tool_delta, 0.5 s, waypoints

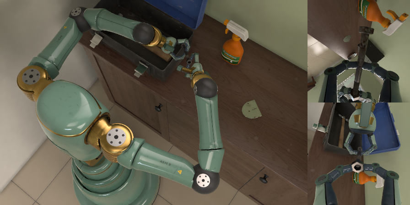R 47 1055 547, -23 53 82, 38 -73 57, 12, tips 0 -13 84, 0 10 84. L 43 1090 591, 81 58 -12, 53 -62 57, 3, tips 0 9 84, 0 -5 84. Camera 1337, -6 93 36, 100 6 0

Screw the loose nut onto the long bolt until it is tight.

R500500501499500623488t500506496i500490495 L500500500500500500497t500487491i500522477
